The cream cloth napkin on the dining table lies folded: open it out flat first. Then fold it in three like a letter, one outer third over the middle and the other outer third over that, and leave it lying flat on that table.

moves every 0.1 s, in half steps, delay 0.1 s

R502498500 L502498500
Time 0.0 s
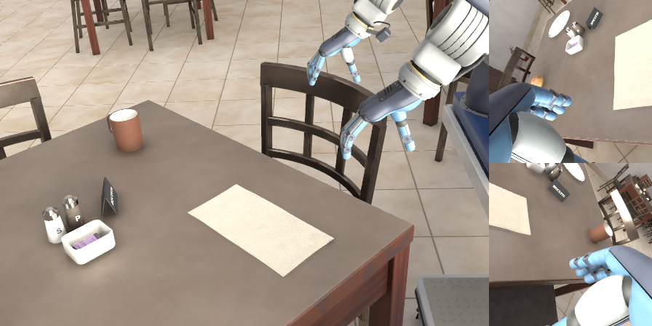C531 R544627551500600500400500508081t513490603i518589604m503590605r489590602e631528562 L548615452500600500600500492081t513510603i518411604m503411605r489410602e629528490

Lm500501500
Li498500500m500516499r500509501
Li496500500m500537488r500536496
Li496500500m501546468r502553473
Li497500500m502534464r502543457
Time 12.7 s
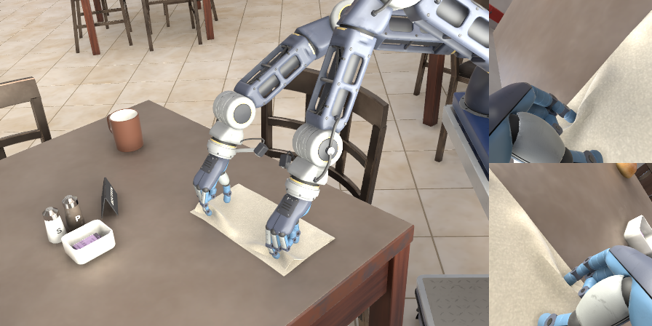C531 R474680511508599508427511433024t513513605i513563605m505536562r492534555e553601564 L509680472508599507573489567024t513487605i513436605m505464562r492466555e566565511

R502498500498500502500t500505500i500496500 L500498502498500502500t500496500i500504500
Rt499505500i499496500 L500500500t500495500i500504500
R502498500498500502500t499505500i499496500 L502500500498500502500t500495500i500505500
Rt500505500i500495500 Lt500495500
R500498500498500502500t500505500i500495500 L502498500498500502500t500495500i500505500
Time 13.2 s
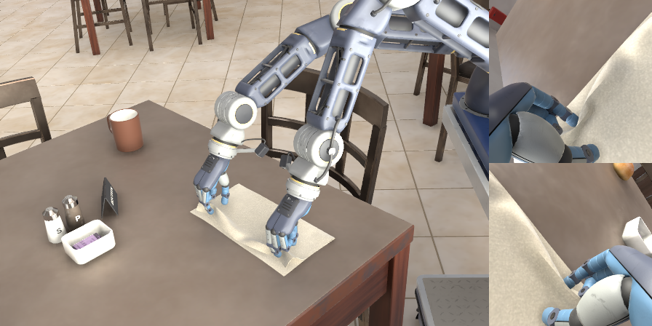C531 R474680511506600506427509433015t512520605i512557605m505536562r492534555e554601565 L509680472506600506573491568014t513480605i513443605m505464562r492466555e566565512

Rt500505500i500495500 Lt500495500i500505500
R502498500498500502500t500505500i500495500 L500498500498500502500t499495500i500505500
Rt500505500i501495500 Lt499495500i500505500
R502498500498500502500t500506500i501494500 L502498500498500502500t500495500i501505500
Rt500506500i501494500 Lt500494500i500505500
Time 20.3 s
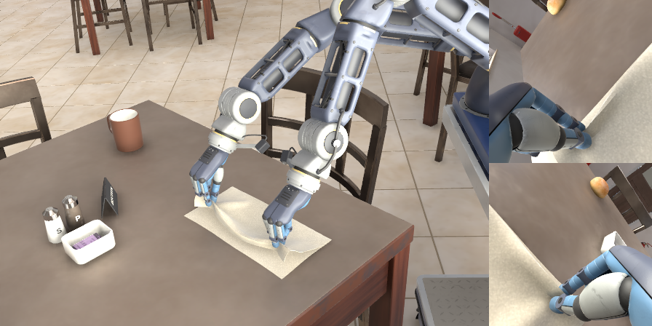C531 R470674508494600495427492433000t512533605i514544606m505538554r491536548e554598568 L505674469494600494573508567000t512466606i514455606m505463554r492464548e567564518

R479498480482500518500 L479498480482500518500
R472498473479500523500 L473498475479500523500
R465498464477500525500 L465498466477500525500
R458496459475498527500 L459498461477500527500
R452496454475498527500 L452500456477500527500
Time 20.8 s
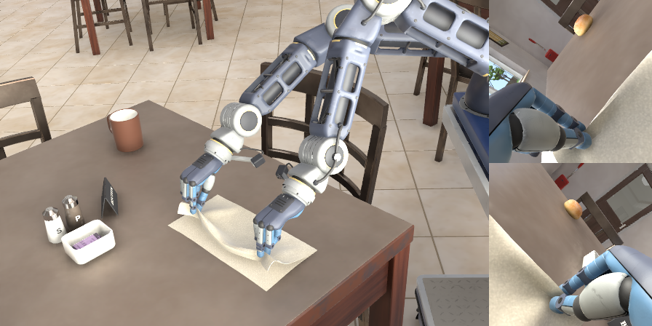C531 R462674499475594477431466436000t512533605i514544606m505538554r491536548e553607570 L497674461475594477569534564000t512466606i514455606m505463554r492464548e563573523

R450494454477500525500 L450496452477500525500
R461482465484502516500 L461482463484500518500
R477466481493502507500 L479462478493500509500
R506444499504500498500 L504446501504500498500
R529434521513500488500 L527436523512500486500
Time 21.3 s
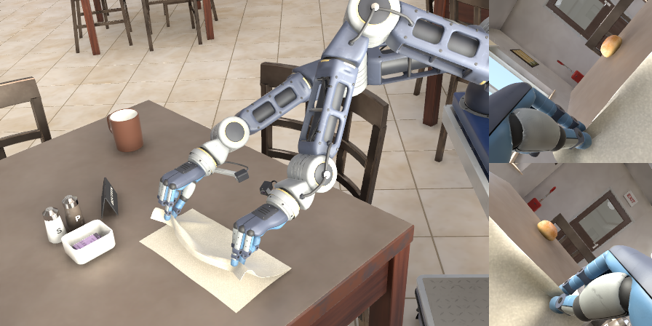C531 R451668490462585464437448442000t512533605i514544606m505538554r491536548e552627564 L487668452461585465563552558000t512466606i514455606m505463554r492464548e558584524

R541438539520500481500 L541438537518500480500
R548450542521500475500 L548450542521500475500
R553462550519502475500 L552462546521500477500
R559472551518500482500 L557472549518500482500
R561486555511500491500 L561486555
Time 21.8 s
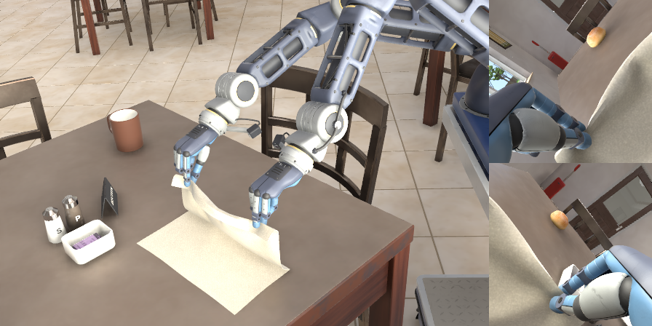C531 R462656500477595478430468436000t512533605i514544606m505538554r491536548e555597571 L498656462477595479570531564000t512466606i514455606m505463554r492464548e572562524

R564496556 L564496556
R564504558498500500500 L566504556498500500500
R566508556496498502500 L564508556496500502500
R563516554495498505500 L562518557495500505500
R561524553495500507500 L561526553495500507500
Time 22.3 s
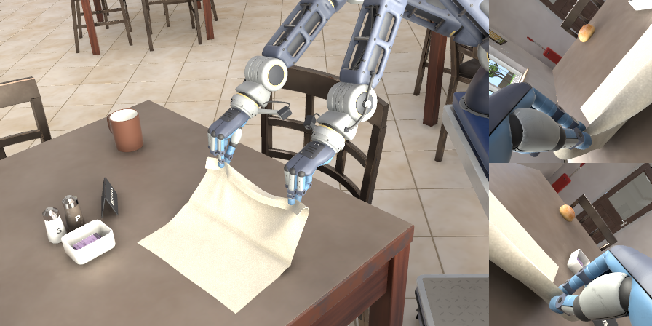C531 R481656518479596481430472435000t512533605i514544606m505538554r491536548e564580585 L516656479479596481571528565000t512466606i514455606m505463554r492464548e584556535

R557538549495500507500 L559536549495500507500
R554546546493500507500 L554546546493500507500
R550550544493500507500 L550552544493500507500
R547550540493500507500 L545552541493500507500
R541548535 L541546535495500505500
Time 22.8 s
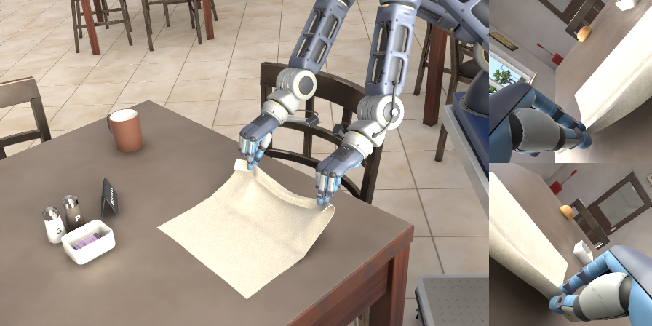C531 R495668531473593475432463437000t512533605i514544606m505538554r491536548e569578598 L531668492473593475569537563000t512466606i514455606m505463554r492464548e589564551

R532542528498498502500 L534540528
R525532521 L525532521500500502500
R518524514 L518524514
R511512507 L511514507
hold
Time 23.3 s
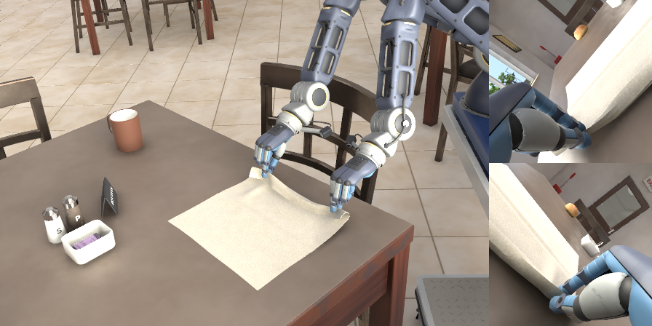C531 R502678537471592474433461437000t512533605i514544606m505538554r491536548e570584605 L538677498471592474568539562000t512466606i514456606m505463554r492464548e591575561

hold
L500498500
hold
hold
R500498498
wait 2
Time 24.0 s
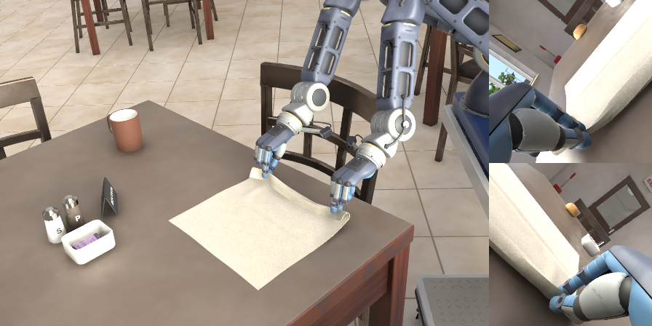C531 R502678537471592474433461437000t512533605i514544606m505538554r491536548e570584605 L538678498471592474568539562000t512466606i514455606m505463554r492464548e591576562

hold
R499504496503502496500t501509497i501492497 L500504498503500496500t501489497i501509497r500500501
R497508494507502491500t501499499i500502500m500499503r500499503 L498508496507500493500t501500499i500499499m500501503r500501503
R497506494509500491500t501489499i499513500m500499506r500498506 L497506494509500491500t500511499i499488500m500500505r500502506
R498502496511500491500t501486500i499516500m500499507r500498506 L498502496511500489500t501515499i499483500m500500505r500502506
R496498497514500484500t500487500i499514500 L496500497514500484500t500514499i499485499m500500505
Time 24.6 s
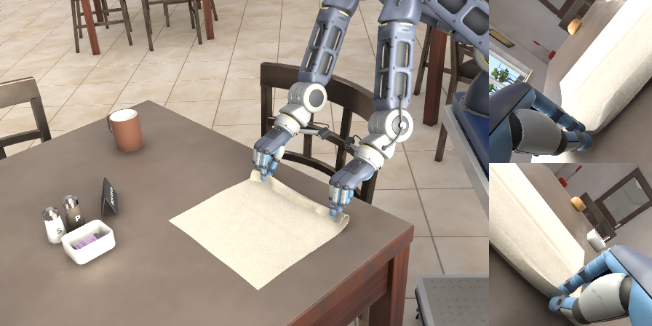C531 R502679536476594478430467436000t513530605i514547606m505537557r492534551e568583602 L537679498476594478570533564000t512469606i514454606m505463557r492465551e588574558

R498498496520500479500r500500502 L497500494520500479500t500508499m500501503
R502500498521500477500 L502500498521500477500t500506499m500500502
R506500501521500475500 L506500503521500475500m500500501
R514496512523500475500 L513496510523500475500t500501500i500501500
R520492518523500477500 L518494514523500477500i500501500
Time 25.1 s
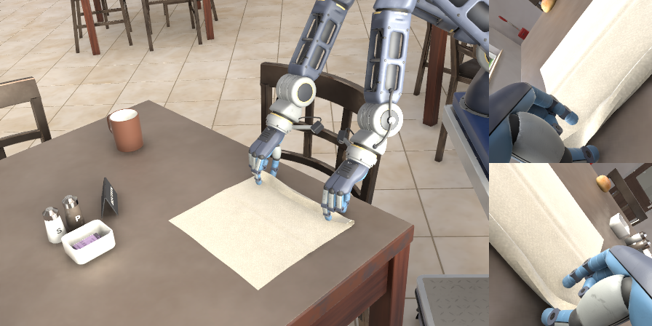C531 R502680537495600495426493433018t513518605i513561606m505536562r492533556e567577592 L538680498495600495574507567019t513483604i513439605m505463562r492467555e584562543

R522492517521500477500 L520492516521500477500
R522494517519500477500 L518492516519500477500t500499500
R523494519512500486500 L518494516514500486500
R522496517505500495500 L518496516505500495500
R523498519 L520498516
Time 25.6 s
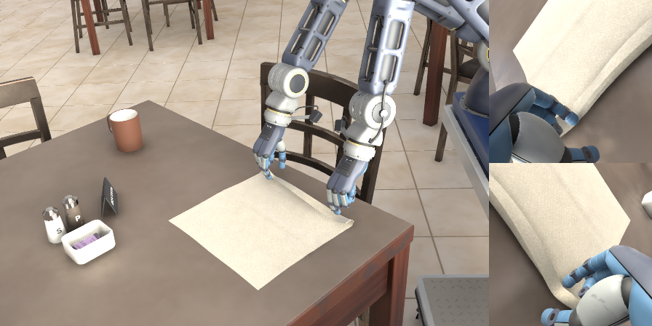C531 R508679542514598513428519434018t513518605i513561606m505536562r492533556e568572586 L543679503514598513572481566018t513482604i513439605m505464562r492467555e584553531

R523498519 L520500516
R525498519 L520500516
R523496519 L520496516
R514482512 L513482510
R504470501498500502500 L502470502
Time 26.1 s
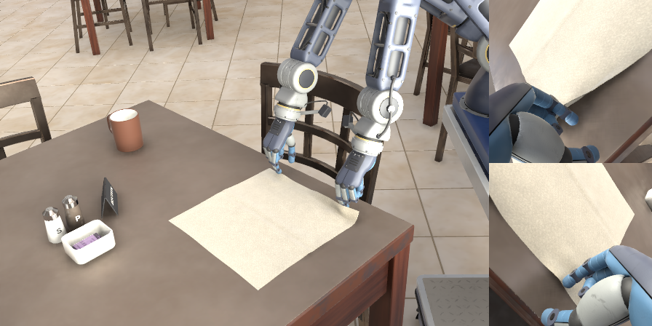C531 R514678548514598514428520434018t513518605i513561606m505536562r492533556e572568589 L548678508514598513572480566018t513482604i513439605m505464562r492467555e588553534

R488474485493502507500 L488474487495502507500
R477484477490504513500 L477484477488504514500
R472492471486504516500 L472492471484504516500
R472494471486504516500 L472496471486504516500
R477498479490504513500 L479498478490504513500
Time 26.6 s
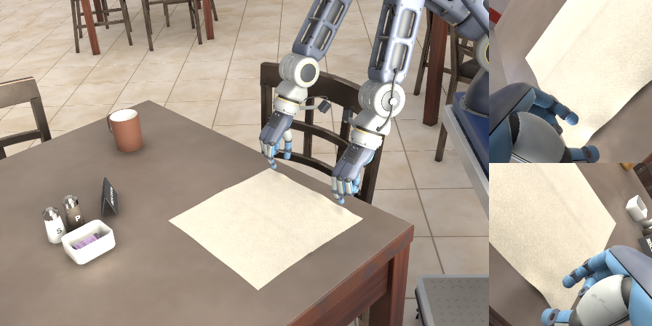C531 R510673544506600506425509434018t513518605i513561606m505536562r492533556e573567590 L544673504507600506575491566018t513482604i513439605m505464562r492467555e591552538

R486498484491502511500 L486498486491502511500
R493498491 L493500491
hold
L502498500
hold
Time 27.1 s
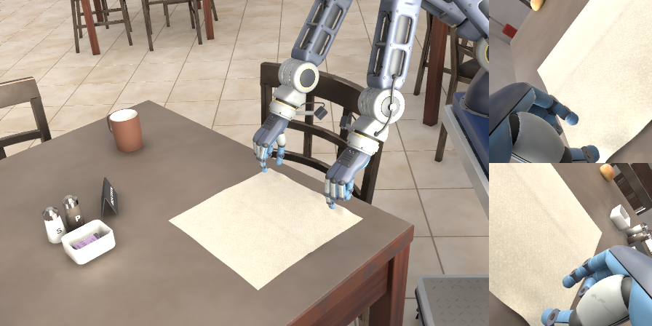C531 R505673540499600499424499435018t513518605i513561606m505536562r492533556e571568590 L540674500499600499576501565018t513482604i513439605m505464562r492467555e589555539

hold
hold
L502500498
R502500502
hold
hold
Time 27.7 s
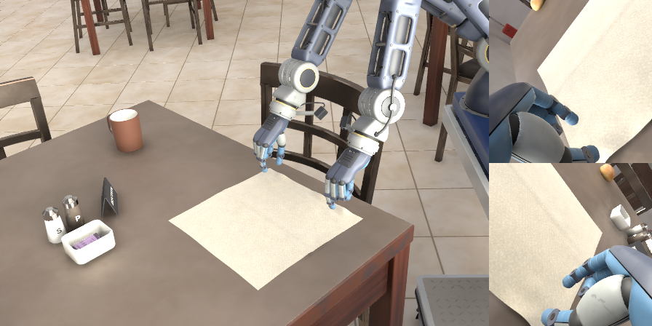C531 R506673540499600499424499435018t513518605i513561606m505536562r492533556e571568590 L540674500499600499576501565018t513482604i513439605m505464562r492467555e589555539

hold
R502502498 L500504500
R501508496 L498510500
R501514496500498500500 L496514502498498500500
R502518498 L496516502
R502520498498498502500 L498518502
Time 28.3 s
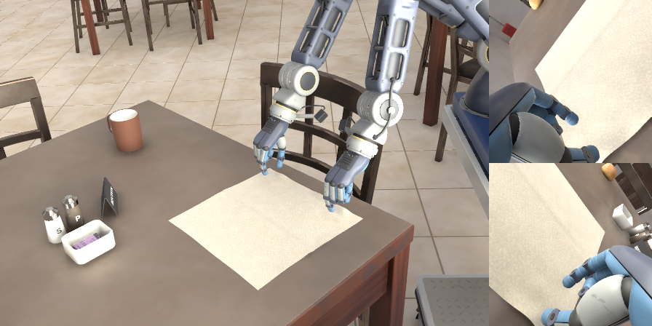C531 R506676540499600499424499435018t513518605i513561606m505536562r492533556e570570589 L539676500499600499576501565018t513482604i513439605m505464562r492467555e587557540

R502518498 L500518500
R502516500500500500500 L502516500500500502500
R502514500 L502514498
L502508500
Rt500501500
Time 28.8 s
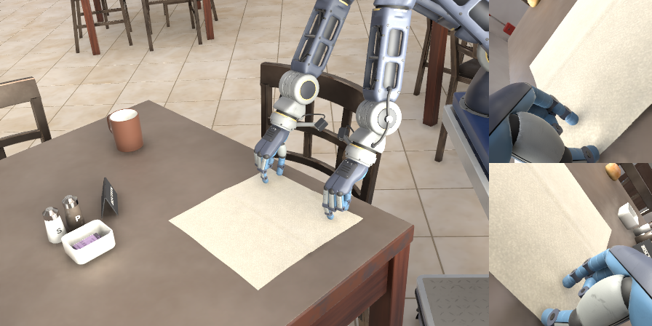C531 R505681539498600499425498434019t513517605i513561606m505536562r492533556e568573589 L539681500498600498576502565018t512482604i513439605m505464562r492467555e583561541

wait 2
Rt500506500i500494500 Lt501496501i500505500
Rt500505500
R500502498t500505500i500493500 Li500505500
Rt500505500i500493500 L502504498t500494500i500505500
R502502500t500505500i501493500 Lt500493499i500505500
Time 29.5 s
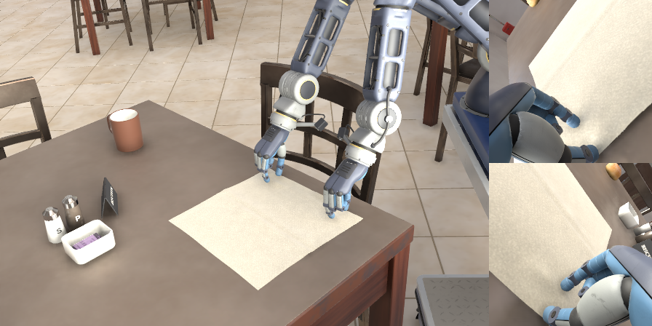C531 R505681539499600499425498434012t513521605i513555606m505536562r492533556e568573589 L539681500499600499576502565015t512481605i513444605m505464562r492467555e583560540

Rt500505500i501494500 Lt500492499i500505500
Rt500506500 Li501505500
Rt500506499 Lt501494500
Rt500503499i500496499 Lt501495500
Rt501510497i502488496m500500499r500500499 Lt501494500
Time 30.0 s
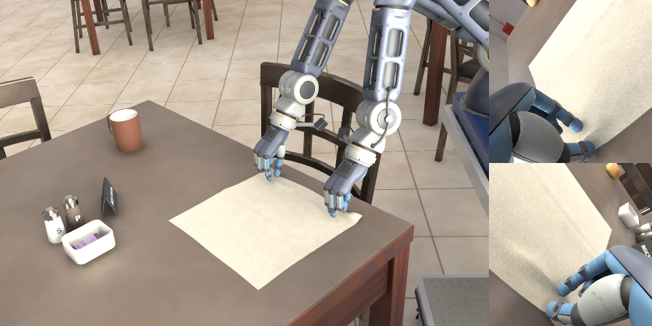C531 R505681539499600499425498434003t512527605i514548606m505536562r492533556e568573589 L539681500499600499576502565006t512476605i514451606m505464562r492467555e583560540

Rt502516494i503482492m500500497r500500497 Lt501494498i500505498
Rt502516494i503484493 Lt502484495i502515495m500500498r500499499
Rt501512496i501488495m500500497r500500497 Lt503478491i504522490m500500497r500500497
Rt502507497i501492496m500500497 Lt503479490i504520489
Rt502505499i499494498r500500498 Lt503479491i504519490m500500497r500500498
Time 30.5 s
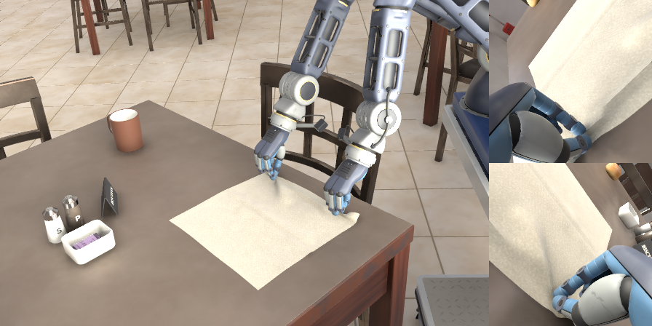C531 R505681539498600499425498434000t511535602i516539604m505536559r492534553e568574589 L539681500499600499576502565000t512470604i514458604m505463560r492466554e583561540

R502498498t502502500i497498499m500500497r500500498 Lt502481493i503516492r500500498
Rt502501500i498498499r500500498 L502500498t502484494i503514493m500500497r500500498
R500498498t503501500i501499499m500501499r500501498 Lt502488496i502511496r500500498
Rt503500500i500499500r500501500 Lt501491497i501508497m500500497r500500498
Ri500500501m500500502r500501501 L500500498t501494498i501506498r500500498
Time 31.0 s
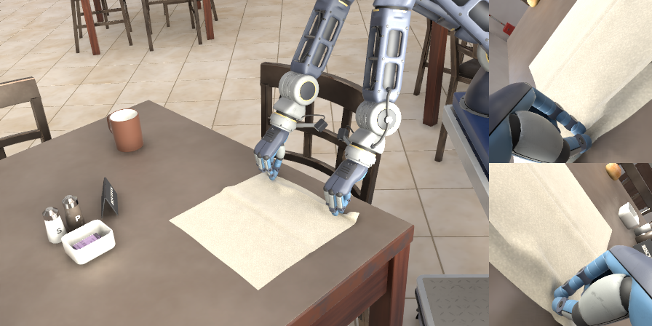C531 R505681539498600499425498434000t510533603i514540604m505536555r492534550e568573589 L538681500499600499576502565000t512469604i514457604m505463557r492466551e583561540

Rt502500501m500500503r500500502 Lt501495499i501504499m500499498r500499498
R500498500m500500503r500500502 Lt500496499i500502499m500499500r500499500
Rt502501501i500499500m500500502r500500502 Lt500497500i500501500m500500502
R502498500t502502500i500499500m500500502r500500502 Lt501498500r500500502
Rt502500500i498509501m500500504r500499504 Li500501500m500501503r500500503
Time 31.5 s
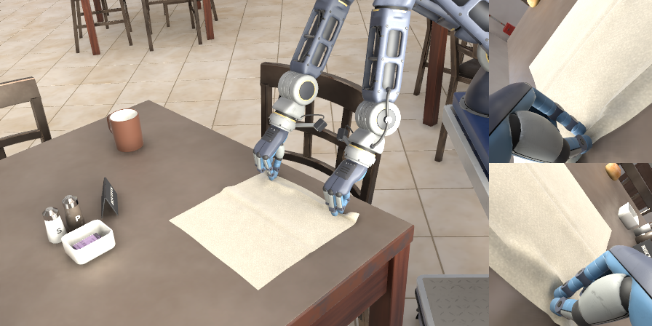C531 R505681539499600499425498434000t511531604i515541605m505537558r492535552e568573589 L538681500498600499576502565000t512470604i514457605m505463555r492465549e583561540

Rt502499500 Lm500500503
Ri499508501 Lm500500503r500500502
Ri499505500 Lt500499500r500501502
Rt501499500 L502498500m500500502
hold
Lr500500501
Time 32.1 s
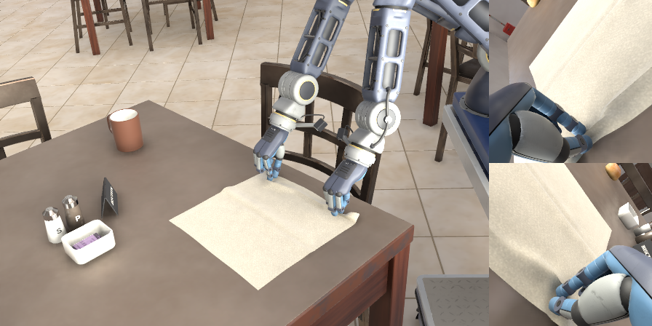C531 R505681539499600499425498434000t513531604i514545606m505537562r492534556e568573589 L538681500499600499576502565000t512470605i514457605m505463560r492466553e583561540

hold
hold
R502498500489500511500t500500501i500502500
R504498501479500525500t500487500i499514499
R504498501477500527500t500486500i499516500
R504500499479500525500t499485500i499513499
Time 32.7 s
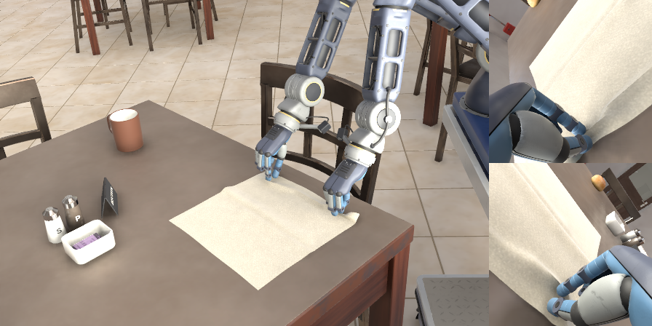C531 R505680539487599489426483435004t513527604i513551606m505537562r492534556e569575593 L538681500499600499576502565000t512470605i514457605m505463560r492466554e583561540

R504500499482500520500t499487500
R502500502488500514500t500488500
R502502500
R499502496502500498500t499490501 Lm500500501
R497504494511500489500
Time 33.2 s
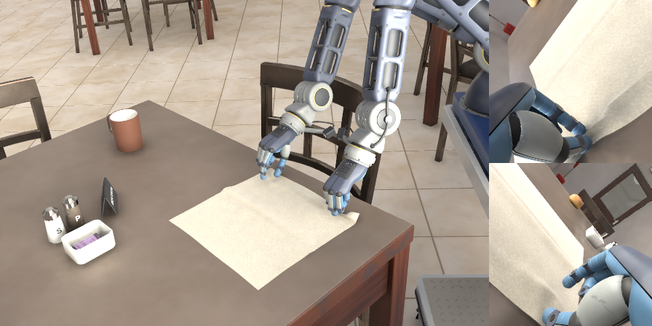C531 R504679538475594478429467438018t513518603i513561606m505537562r492534556e569580601 L538681500499600499576502565000t512470605i514457605m505463561r492466554e583561540

R495504493516500482500
R495506493519500477500
R495508495521500475500t500495502
R498508496519500477500
R500508498516500482500t500497501
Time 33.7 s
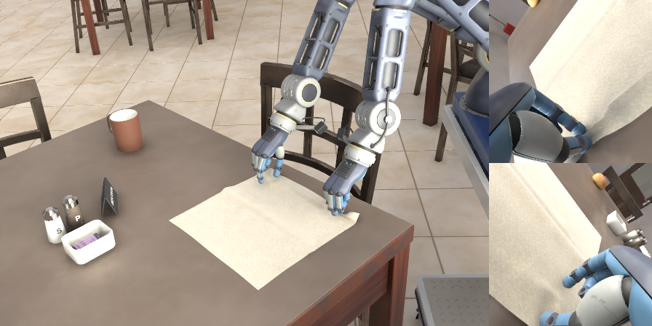C531 R503680537493600494425491435022t513514605i513561606m505537562r492534556e568575591 L538681500499600499576502565000t512470605i514457605m505463561r492466554e583561540

R502506500509500491500t500498501
Rt500499500
Rt500499500
Rt500499500
Rt500506500i500494500
hold
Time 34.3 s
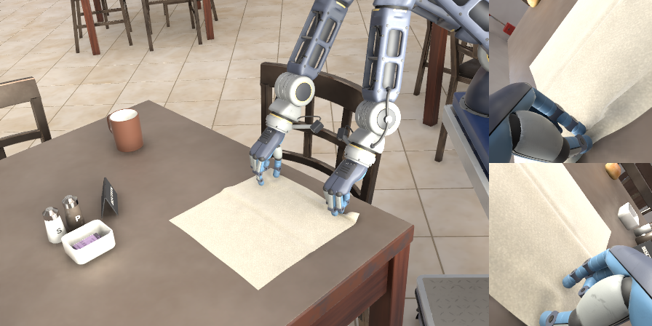C531 R503681537499600499424499435021t513515605i513561606m505537562r492534556e567574587 L538681500499600499576502565000t512470605i514457605m505463561r492466554e583561540

Rt500507499i500493499
R502504500t500508499i500493499
hold
Rt500505500
Rt500505500i500497501
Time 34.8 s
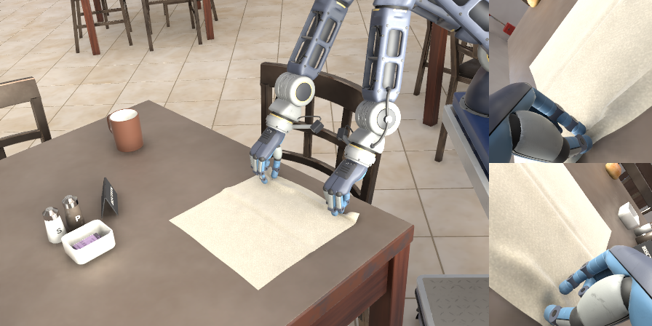C531 R503681537499600499424499435009t512523605i513551605m505537562r492534556e567574587 L538681500499600499576502565000t512470605i514457605m505463561r492466554e583561540

Rt500505500
Rt500506500i500498500
Rt500506500
Rt501509497i502489496m500500499r500500499
Rt502515495i503483494m500500497r500500497
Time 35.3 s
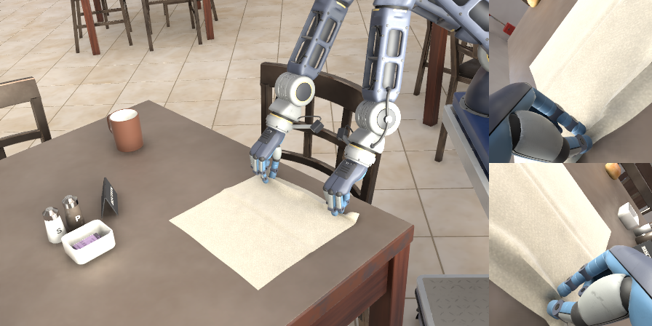C531 R503681537499600499424499435001t512529605i513547605m505537562r492534556e567574587 L538681500499600499576502565000t512470605i514457605m505463561r492466554e583561540

Rt502513495i503485494
Ri502488495m500500497r500500497
Rt501510496i502490496m500500497
Rt501507498i501493498r500500498
Rt501505499i501495499m500500497r500500498
Rt500503499i500497499r500500498
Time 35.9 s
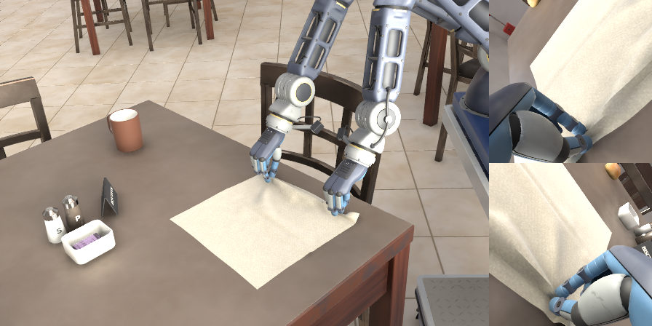C531 R503681537499600499424498435000t513531604i515542605m505537557r492534551e567574587 L538681500499600499576502565000t512470605i514457605m505463561r492466554e583561540

R504500501r500501499
Rt500502499i500498499m500500501
Ri500499500m500500502r500501501
Rt500501500m500500503r500500502
Ri500499500r500500503
Rt501500500i500501500m500500503
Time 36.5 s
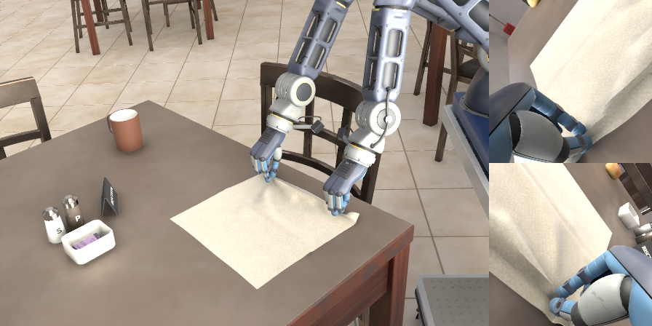C531 R503681537499600499424499435000t512530604i514543605m505537558r492534551e567574587 L538681500499600499576502565000t512470605i514457605m505463561r492466554e583561540

Rr500500502
Rt500502500i500498500 Lt501497499i501502499
R502498500500502500500t501506499i501494498m500500499 L502498500502504500500t501493498i501506498m500500498r500500499
R502498500500506500500i501493498m500500497r500500498 L500496500502506500500i501507498m500500497r500500498
R502496498t501506498 L500494498t501493498
R502492500t501507498i501493497m500500497r500500498 L502494500500502500500t501492498m500500497r500500498
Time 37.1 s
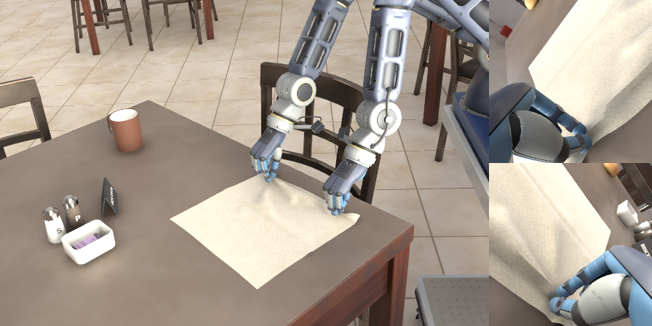C531 R503681537499600499423499437000t512531604i514542605m505537558r492534552e567573586 L538680500499600499577501563000t512469604i514457605m505463559r492466552e582560538

R500486498t501508498i501493497r500500498 L502488498i501507497r500500498
R498482496m500500498r500500498 L498482498t501491497i501507497m500500497r500500498
R495476495r500501498 L496476497r500499498
R493474495m500500498 L493474493m500500498
R496482497r500501499 L497482494t501492498m500499499r500499499
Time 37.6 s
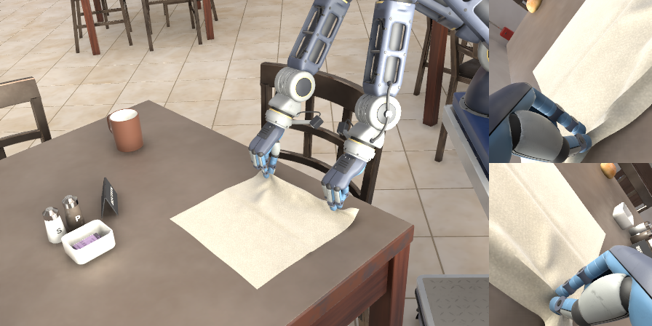C531 R502676537499600499423499437000t512532604i514543605m505537555r492535549e568571585 L537676499499600499578501563000t512469604i514457605m505463555r492466549e585557537

Lr500499499
R502498500
hold
hold
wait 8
R509498505502500500500 L509498505
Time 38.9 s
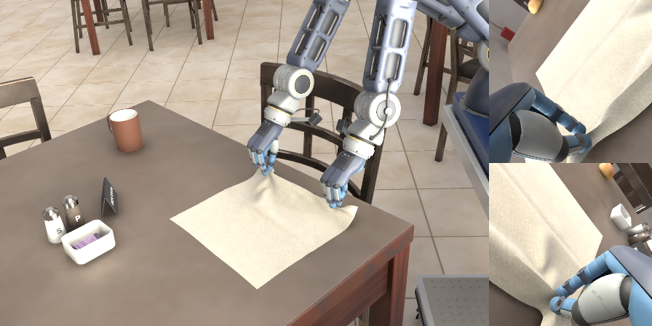C531 R502675536499600499423499437000t512532604i514543605m505537554r492536549e569570586 L537675499499600499578501563000t512468605i514457605m505462555r492464548e586555537

R518498512502500498500 L516498512502500498500
R527498519503500496500 L525498521503500496500
R529496523505500493500 L529496523505500493500
R511484507509500491500 L511480505509500489500
R488474487510500487500 L482464484510500487500
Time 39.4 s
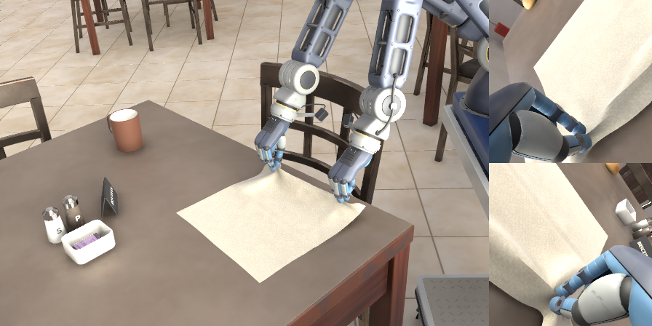C531 R507675541503600503423504437000t512532604i514543605m505537554r492536549e571568587 L542674503503600503578496563000t512468605i514457605m505462555r492464548e589554538

R468472474514500484500 L459462467514500484500
R459478467516500482500 L448470458516500482500
R455486461516500480500 L444482453516500480500
R453494462516500480500 L444494453516500480500
R457504463514500484500 L446512452514500484500
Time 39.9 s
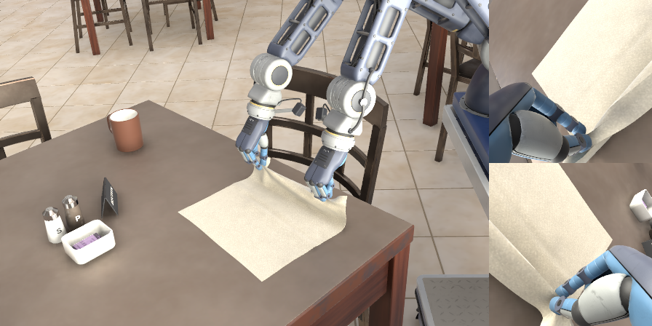C531 R497669533520597516425526439000t512532604i514543605m505537554r492536549e566571577 L530667493520597516575474561000t512468605i514457605m505462555r492464548e586549523

R461514465511500489500 L452528458512500486500
R468522472509500491500 L461536467509500491500
R477528481507500493500 L468536474505500495500
R484528488 L480532482504500498500
R491524491 L489526489502500498500
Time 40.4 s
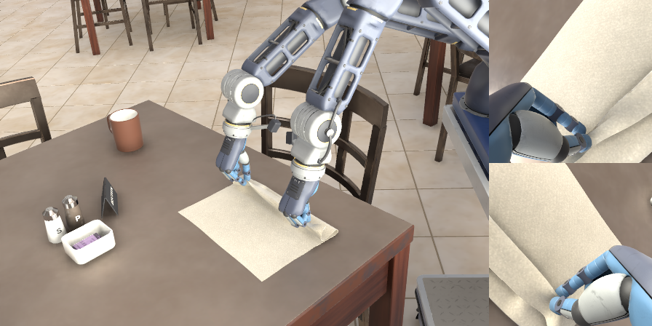C531 R488675525530592525428538442000t512532604i514543605m505537554r492536549e558586564 L518675484530592524572462558000t512468605i514457605m505462555r492464548e571557508

R497514494500500500500 L496514497
hold
hold
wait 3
R500496502 L500496502
hold
